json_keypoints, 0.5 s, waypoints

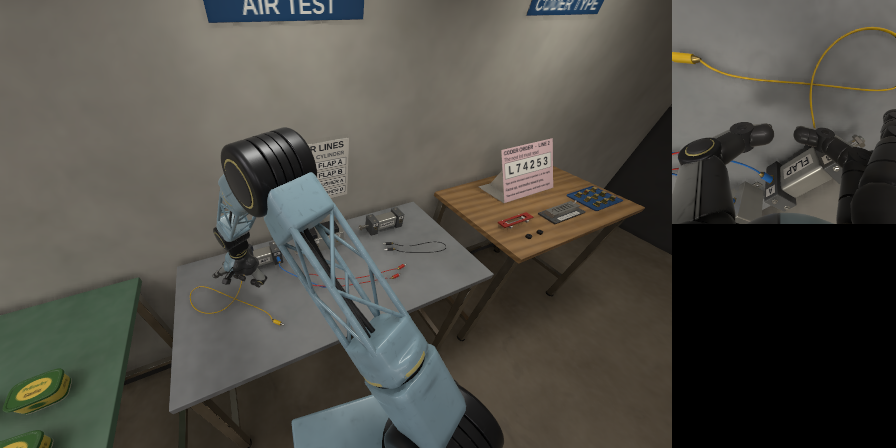R 701 352 96, 10 3 -99, 56 82 8, 23, tips 0 -25 158, 30 125 157, 0 22 160, -30 124 157. Base. Camera 22 182 916, 73 -19 -65, -26 -97 0
{"arm": {"points": [689.1, 348.0, 214.9, 688.8, 333.8, 93.8, 713.1, 369.5, 97.3], "thumb": [0.0, -24.6, 157.6], "index": [30.3, 124.5, 156.9], "middle": [0.0, 22.1, 159.9], "ring": [-30.3, 124.4, 157.1]}, "base": [0.0, 0.0, 0.000]}

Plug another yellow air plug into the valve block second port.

{"arm": {"points": [641.9, 324.4, 209.9, 631.0, 310.4, 89.2, 671.3, 327.4, 91.6], "thumb": [0.0, -25.2, 157.7], "index": [30.3, 125.2, 157.3], "middle": [0.0, 22.0, 159.7], "ring": [-30.3, 124.7, 156.9]}}
